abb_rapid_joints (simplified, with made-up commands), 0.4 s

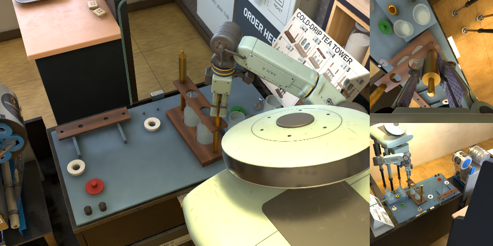R joints 91 112 -55 114 -54 109 166, 537 -149 248, 2 1 -100, -77 63 -1, 24. Torso joints 618. Base. Camera -127 382 1111, 57 -35 -74, -53 -85 0
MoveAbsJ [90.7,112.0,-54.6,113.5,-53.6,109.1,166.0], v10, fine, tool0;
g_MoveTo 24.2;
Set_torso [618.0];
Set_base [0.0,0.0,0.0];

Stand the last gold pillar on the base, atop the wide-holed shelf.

g_MoveTo 34.4;
Set_base [-0.2,0.0,0.0];
